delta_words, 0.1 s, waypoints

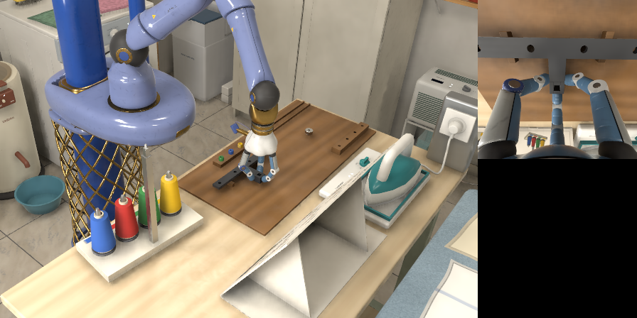R 88 886 1132, 0 100 0, 93 0 37, 24, tips 0 -20 146, 16 10 146, -17 10 145. Base. Camera 916, 2 59 80, 100 -4 0

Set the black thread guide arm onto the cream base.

R up 15 close 14t500511496i488490494m510495496 B500499500
